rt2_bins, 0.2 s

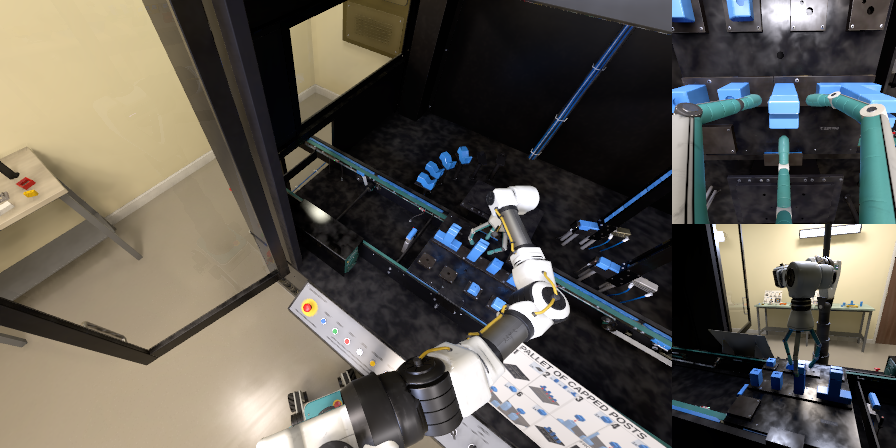R 399 -792 275, 0 0 -100, 100 1 0, 67, tips 0 -40 199, 34 20 200, -34 20 199. Base. Camera 42 -38 1276, 54 -18 -82, -33 -94 -1

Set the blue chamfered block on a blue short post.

0 128 129 131 128 128 128 158 128 128 128 128 128 128 127 129 128 128 128 128
